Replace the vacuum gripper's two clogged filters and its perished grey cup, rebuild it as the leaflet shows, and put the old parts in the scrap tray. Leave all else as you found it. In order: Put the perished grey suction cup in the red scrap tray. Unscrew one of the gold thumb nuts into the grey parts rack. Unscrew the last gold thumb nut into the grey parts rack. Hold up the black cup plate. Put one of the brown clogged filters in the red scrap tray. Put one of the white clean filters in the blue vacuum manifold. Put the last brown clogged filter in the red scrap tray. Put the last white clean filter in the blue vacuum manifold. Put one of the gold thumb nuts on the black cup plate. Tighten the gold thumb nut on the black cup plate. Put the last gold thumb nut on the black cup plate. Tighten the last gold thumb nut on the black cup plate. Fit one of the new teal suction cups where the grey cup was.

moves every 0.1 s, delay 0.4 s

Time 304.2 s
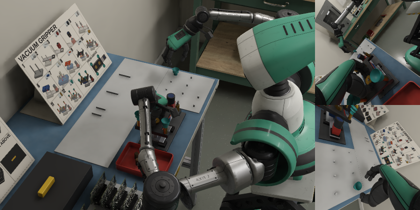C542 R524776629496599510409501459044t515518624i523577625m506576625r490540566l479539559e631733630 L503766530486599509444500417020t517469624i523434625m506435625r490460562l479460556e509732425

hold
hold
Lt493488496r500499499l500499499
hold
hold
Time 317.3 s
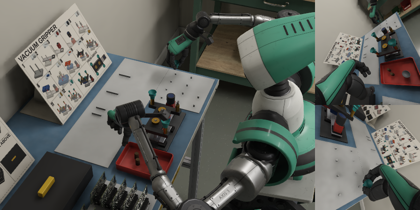C542 R525780627496599510409500460005t516537623i524557625m506556624r490540558l479540553e632733630 L479750494483599497516500401035t515478624i524429625m506429625r490460566l478461560e526728401

Rr500502499
R500497494
R500493485
R499486472
R499479458
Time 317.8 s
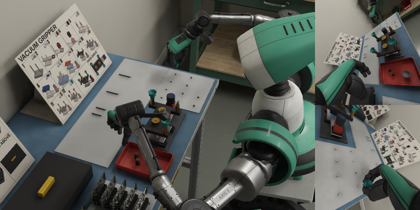C542 R525780627496599510409501460006t516536623i524557625m506556625r490541557l478542551e632733630 L479750494483599497516500401035t515478624i524429625m506429625r490460566l478461560e526728401

R499476451t500512496m500494497
R499476450t501514495i498493497m500493496
R499476450t501516494i498492497m500491496
R498476450t501518493i498491497m499491495e478500504
R498476450
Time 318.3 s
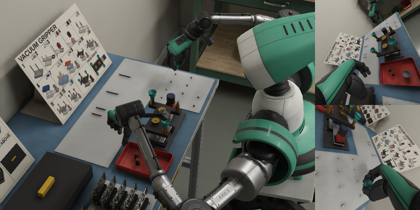C542 R525774616496599510409500460006t516536623i524557625m506556625r490543556l478542551e632732630 L479750494483599497516500401035t515478624i524429625m506429625r490460566l478461560e526728401

R499475450
R499476449m500492496
R499477449
R499480449
R498483449
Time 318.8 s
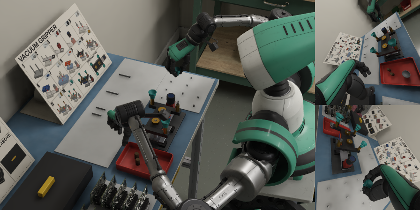C542 R525761589495599511408500460005t516537623i523557625m506556624r490543556l478542551e622733631 L479750494483599497516500401035t515478624i524429625m506429625r490460566l478461560e526728401

R499492452e455492489
R499502458500499500500
R500508470
R500509482
R500507492499500500500
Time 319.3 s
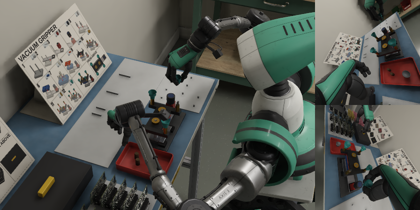C542 R524749561496599511408500460004t516537623i523557625m506556624r490543556l478542551e597732629 L479750494483599497516500401035t515478624i524429625m506429625r490460566l478461560e526728401

hold
hold
hold
R501502500499500501500t500516494i499492497
R501505500499500502500
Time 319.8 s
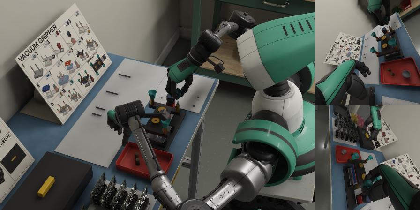C542 R524752547496599510409500459004t516537623i523557625m506556624r490543556l478542551e585731625 L479750494483599497516500401035t515478624i524429625m506429625r490460566l478461560e526728401

R501509500498500504500
R501511499497500504500
R501511500498500503500
R501510500499500502500
R501507500
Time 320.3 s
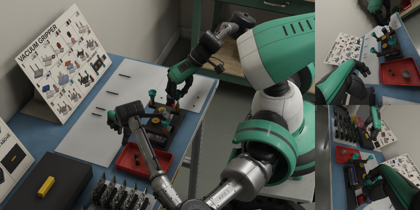C542 R524754547494599509409499459004t516537623i524556625m506556624r490543556l478542551e586732625 L479750494483599497516500401035t515478624i524429625m506429625r490460566l478461560e526728401

R501504500
R501503500
hold
hold
R501503500
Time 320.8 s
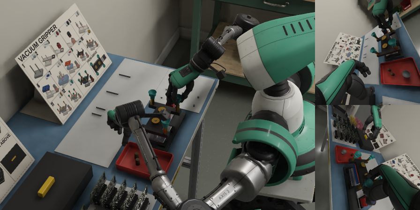C542 R524759546489599506409492459005t516537623i524557625m506557625r490543556l478542551e590736627 L479750494483599497516500401035t515478624i524429625m506429625r490460566l478461560e526728401

R501504500
R501505500
R501505500t499517494m499489495
hold
hold
hold
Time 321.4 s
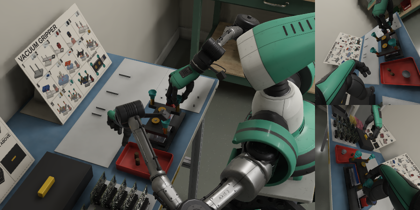C542 R524759546489599506409492459006t516537623i524557625m506558625r490543556l478542551e590736627 L479750494483599497516500401035t515478624i524429625m506429625r490460566l478461560e526728401

hold
R500502500
hold
Rt500512496i498494498m500492496
R501501500t500504499i499498500m500497499
Rt500499500i500501500m500501500
Rt500499500i500501500m500501500
Rt500499500i500501500m500502500
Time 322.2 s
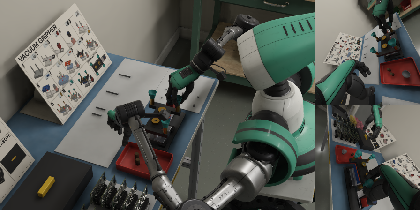C542 R524760546489599506409492459007t515536623i524558625m505558625r490543556l478542551e590736627 L479750494483599497516500401035t515478624i524429625m506429625r490460566l478461560e526728401

Rt500498500i500502500m500502500
Rt500494500i500507500m500506500r500499501l500499501
Rt500488501i500514500m501513500r500499502l500500503
Rt500485501i500515500m501514500r500498506l500499504
Rr500499504
Rr500497504l501498505
R500500500r500498503l501498503
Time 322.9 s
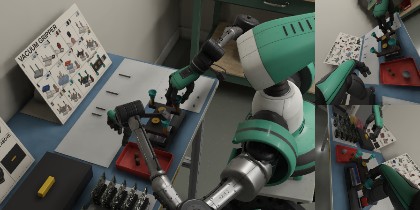C542 R525760546489599506409493459014t515533624i524562625m505562625r490543556l478542551e590736627 L479750494483599497516500401035t515478624i524429625m506429625r490460566l478461560e526728401

Rr500499503l501499503
hold
R500499500r500501502
R500494500l500500501
R500488500
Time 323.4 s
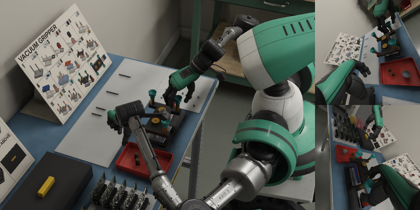C542 R525760546489599506409493459043t515518624i524577625m506576625r490539563l479539558e590736627 L479750494483599497516500401035t515478624i524429625m506429625r490460566l478461560e526728401

R499481501498500497500
R498477501496500494500r500500501
R498479501496500493500
R499485501497500493500
R500492500498500496500
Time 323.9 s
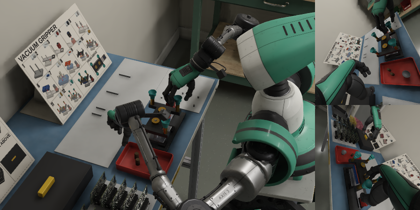C542 R524757546490599506409493459044t515518624i524577625m506576625r490540565l479539560e590735627 L479750494483599497516500401035t515478624i524429625m506429625r490460566l478461560e526728401

hold
R500499500
Rt500503500i499497500m500498500
Rt500509500i499492500m500492500
Rt500512500i500488500m500488500
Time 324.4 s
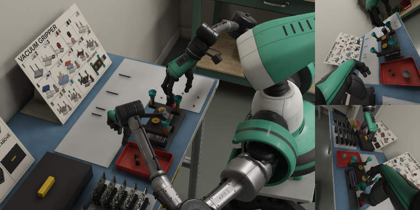C542 R524749547500600500409500459044t515518624i524577625m506576625r490540566l479539560e586732626 L479750494483599497516500401035t515478624i524429625m506429625r490460566l478461560e526728401

Rt500512500i500488500m500488500
Rt500511500i500488500m500488500
Rt501503499i500498499m500499499r500500499
Rt501511497i499495498m500495498r500501498l500500498
Rt500503500i500497500m500497500r499500500l501500500
Rt500505499i500496500m500496500r499500500l500500499
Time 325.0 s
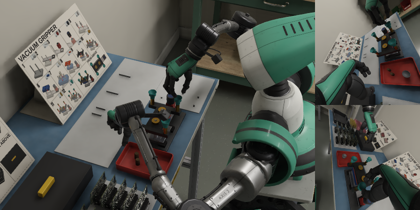C542 R524749547500600500409500460017t515531625i524563626m506563625r490540566l479539560e586732625 L479750494483599497516500401035t515478624i524429625m506429625r490460566l478461560e526728401

Rt501511496i499494498m500494498r500500498l500501498
Rt500498500i500501500m500501500r500500501l500500501
Rt500503499i500499500m500498499r500501500l501500500
Rt499493503i501502502m500502502r500500502l500499502
Rt500499501i500501501m500500501
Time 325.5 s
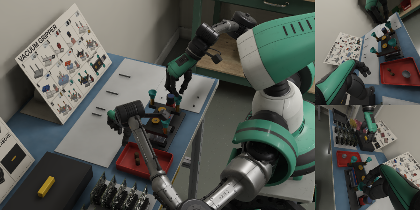C542 R524749547500600500409500460002t515540623i523556625m506557624r490540565l479539559e586732625 L479750494483599497516500401035t515478624i524429625m506429625r490460566l478461560e526728401

Rt501508497i499496498m500496498r500500498l500500498
Rt500498501i500501500m500501501r500500501l501500500
R500502500i501501501m500502501r500500501
R500505500i501502501l500500501
R500507500e504501502
R500509500e504500501
R501509500
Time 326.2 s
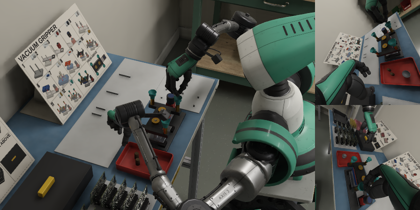C542 R524749547500600500409500460000t516543622i523555624m506554624r490540565l479539558e586732625 L479750494483599497516500401035t515478624i524429625m506429625r490460566l478461560e526728401

R501508500
R501509500500500499500
R501511501m500501501
R501511501i500501501
R501508500t500499500
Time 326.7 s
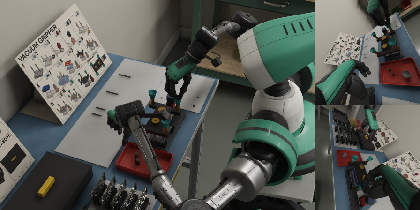C542 R524752546499600500409499459004t515537625i524556625m506556625r490540566l478539559e588733626 L479750494483599497516500401035t515478624i524429625m506429625r490460566l478461560e526728401

Ri500502501m500502502
R501508501
Rm501503502
Ri500503501
R501507501m501504502
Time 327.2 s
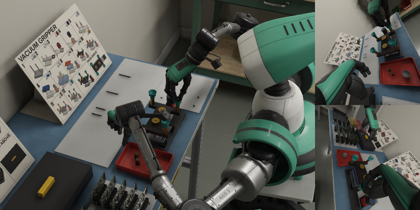C542 R524753546499600500409499460004t515537625i524556625m506556624r490540566l478539559e588734626 L479750494483599497516500401035t515478624i524429625m506429625r490460566l478461560e526728401

R501503501
R501498501t501499500i500503501
R501489504
R500481510501500500500t500498500i500503500m500505501
R501480520t500492500i500507499m500507499
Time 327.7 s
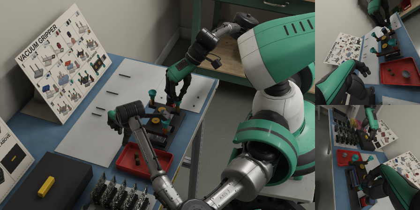C542 R524753546499600500409499460004t515537624i523556625m506556625r490540566l478539559e588734626 L479750494483599497516500401035t515478624i524429625m506429625r490460566l478461560e526728401

R502483529502500501500t500487500i500511499m499511499
R502487539503500501500t500485500i500514500m500513499
R502489545503500501500m500509500
R502491547503500501500
R502491545503500501500
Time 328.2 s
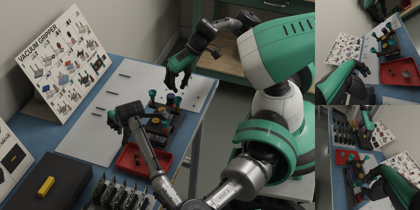C542 R524746553500600501409500460017t515532624i523563625m507564626r490540566l478539559e590732627 L479750494483599497516500401035t515478624i524429625m506429625r490460566l478461560e526728401

R501493535503500501500
R501495523
R500497512
R500499504
hold
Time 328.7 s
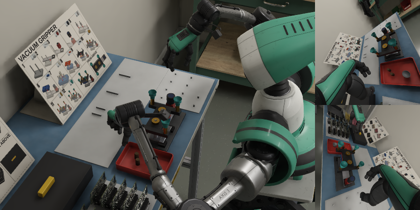C542 R525741577497600506409500460041t515519624i523575626m507575626r490540566l478539559e606731631 L479750494483599497516500401035t515478624i524429625m506429625r490460566l478461560e526728401

hold
hold
hold
hold
hold
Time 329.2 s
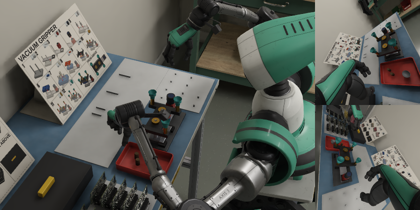C542 R525740581497600507409500460041t515519624i523575626m507575626r490540566l478539559e609731631 L479750494483599497516500401035t515478624i524429625m506429625r490460566l478461560e526728401

hold
hold
hold
hold
hold
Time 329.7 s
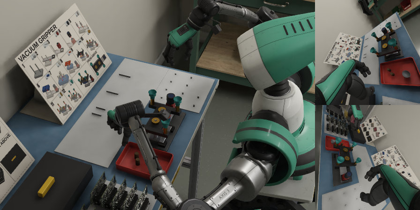C542 R525740581497600508409500460041t515519624i523575626m507575626r490540566l478539559e609731631 L479750494483599497516500401035t515478624i524429625m506429625r490460566l478461560e526728401

done
